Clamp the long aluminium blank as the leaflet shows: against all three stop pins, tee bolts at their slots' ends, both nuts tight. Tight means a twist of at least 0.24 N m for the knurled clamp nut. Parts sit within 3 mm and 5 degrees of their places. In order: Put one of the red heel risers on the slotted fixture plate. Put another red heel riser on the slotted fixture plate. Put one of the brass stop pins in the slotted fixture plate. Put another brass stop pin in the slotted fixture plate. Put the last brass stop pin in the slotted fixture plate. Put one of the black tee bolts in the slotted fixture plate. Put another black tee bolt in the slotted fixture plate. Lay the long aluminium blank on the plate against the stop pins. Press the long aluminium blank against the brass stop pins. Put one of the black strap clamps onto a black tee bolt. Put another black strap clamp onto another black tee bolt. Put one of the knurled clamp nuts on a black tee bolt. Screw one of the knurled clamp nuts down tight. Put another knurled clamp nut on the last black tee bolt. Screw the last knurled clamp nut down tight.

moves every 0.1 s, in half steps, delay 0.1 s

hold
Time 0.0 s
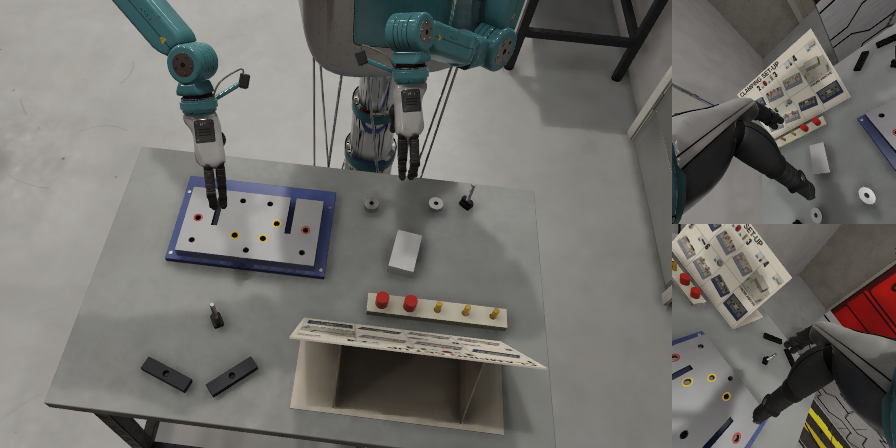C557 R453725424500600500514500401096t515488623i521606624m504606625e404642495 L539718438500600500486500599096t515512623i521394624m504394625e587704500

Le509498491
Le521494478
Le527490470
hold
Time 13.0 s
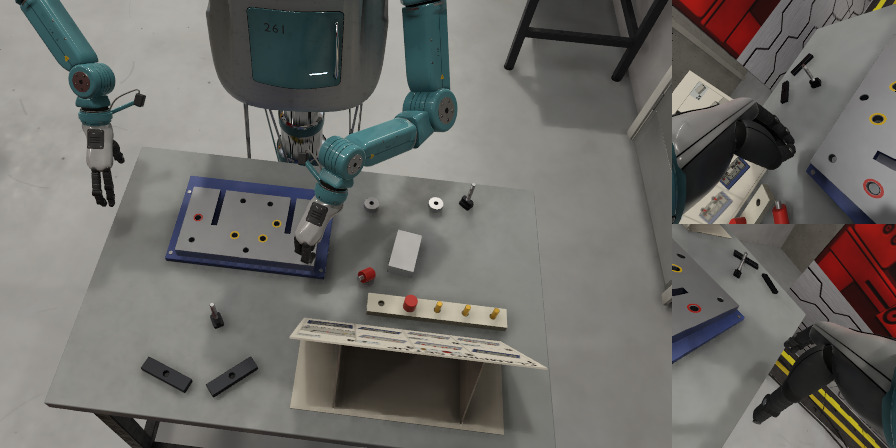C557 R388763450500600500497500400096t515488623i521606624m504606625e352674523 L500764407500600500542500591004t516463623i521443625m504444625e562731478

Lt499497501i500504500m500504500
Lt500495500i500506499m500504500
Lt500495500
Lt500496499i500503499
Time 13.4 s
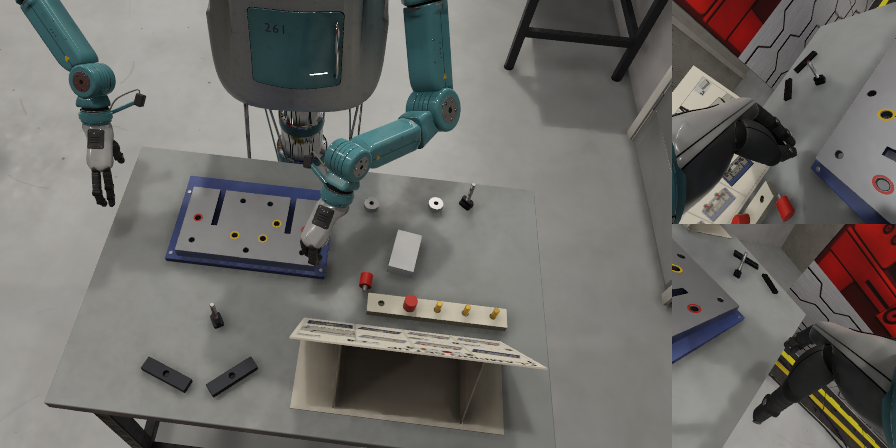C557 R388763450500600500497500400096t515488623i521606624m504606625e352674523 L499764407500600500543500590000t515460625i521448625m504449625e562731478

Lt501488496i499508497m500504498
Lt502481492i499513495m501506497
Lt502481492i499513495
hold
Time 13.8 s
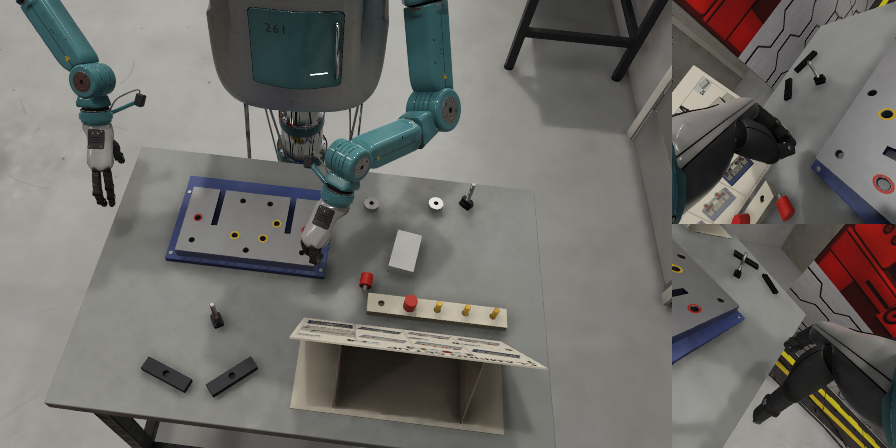C557 R388763450500600500497500400096t515488623i521606624m504606625e352674523 L500764407500600500543500590000t515456623i523450625m505451624e562731478

L500500500
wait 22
L511500495500498500500t502484493
L523500492t502489495i498508496m500502498
L538500485500498500500t501500499i499500499m500495500
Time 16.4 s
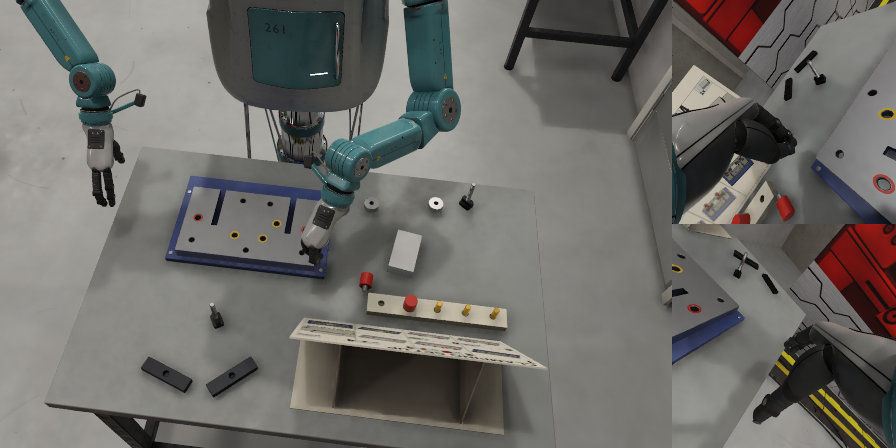C557 R388763450500600500497500400096t515488623i521606624m504606625e352674523 L502764406500600500542500591000t515456623i523450625m505451624e563731478

L550500482500496500500t500504501i499497500m499495501
L562500475500494500500t500510501i499491500m500490501
L571502472500494500500t500505501i499496500m500496501
L578500470500492500500t500508500i499492500m500492500
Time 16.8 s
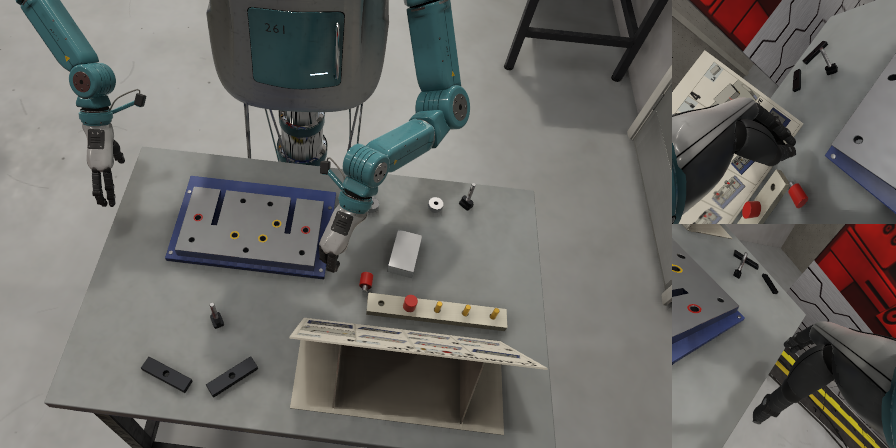C557 R388763450500600500497500400096t515488623i521606624m504606625e352674523 L512764402500600500539500592004t515463624i522444625m504443625e570729478

L580498471500492500500t500503500i500497500m500497500
L580498471500492500500t500508500i500492500m500493500
L580502471500492500500t500503500i500497500m500498500
L578508470500492500500t500507500i500493500m500493500
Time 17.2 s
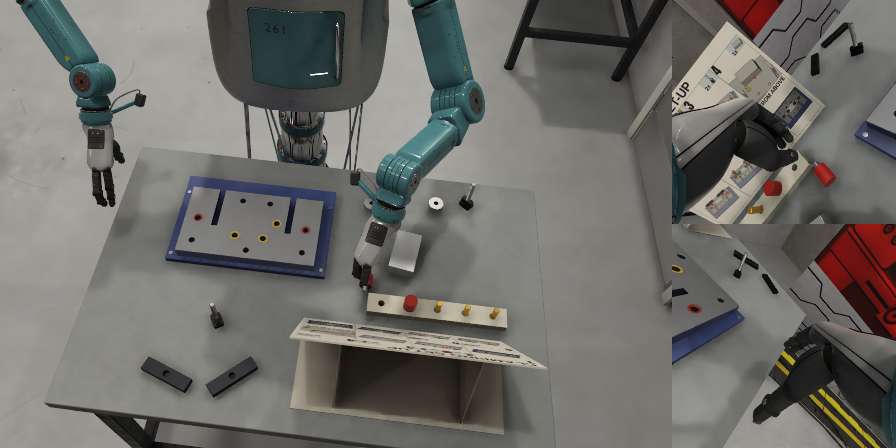C557 R388763450500600500497500400096t515488623i521606624m504606625e352674523 L529764396500600500534500594017t515469624i521437625m504437625e577726479

L577514471500490500500t500503500i500498500m500497500
L569520473t500507500i500493500m500493500
L559526476500496500500t501511500i500489500m500489500
L544532483
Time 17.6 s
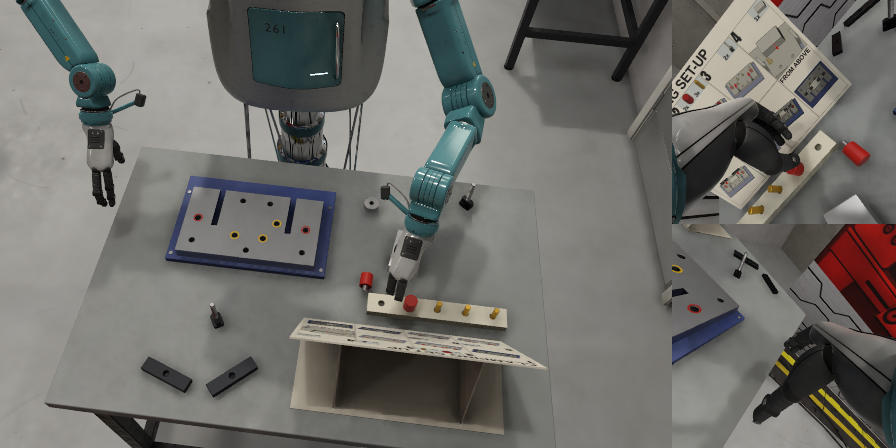C557 R388763450500600500497500400096t515488623i521606624m504606625e352674523 L546768389500600500529500596034t515477624i521428625m504428625e581724479

L530536489t500507500
L513534495
L504526498
L500514500
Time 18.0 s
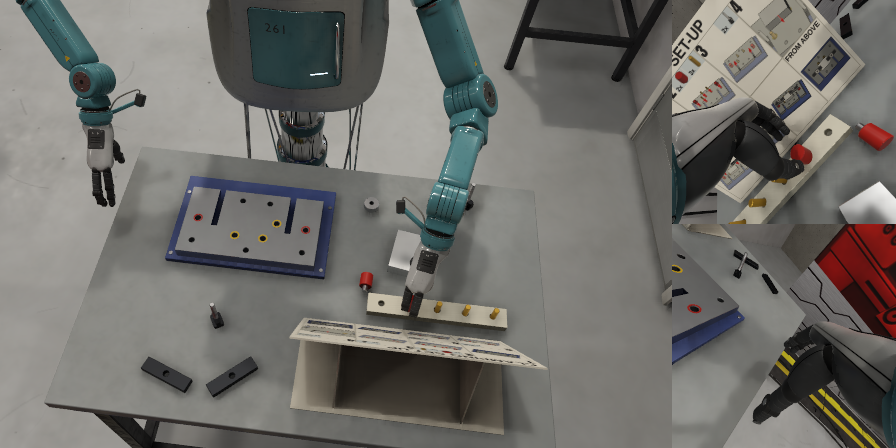C557 R388763450500600500497500400096t515488623i521606624m504606625e352674523 L550774388500600500528500596046t515484624i521423625m504422625e580724479

hold
hold
hold
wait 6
L500504500
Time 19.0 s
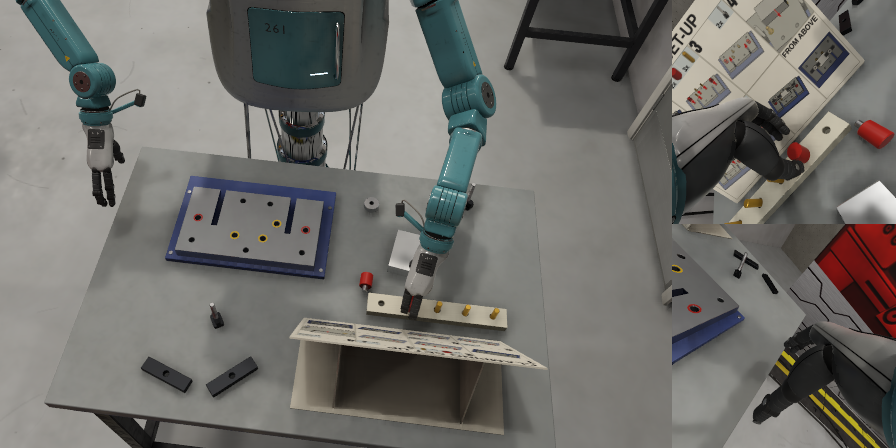C557 R388763450500600500497500400096t515488623i521606624m504606625e352674523 L550775388500600500528500596047t515484624i521423625m504422625e580725479

L500510500t500499500i500501500m500501500
L501518498t500495500i500502500
L501520498t500498500m500502500
L500520500t500497500m500501500
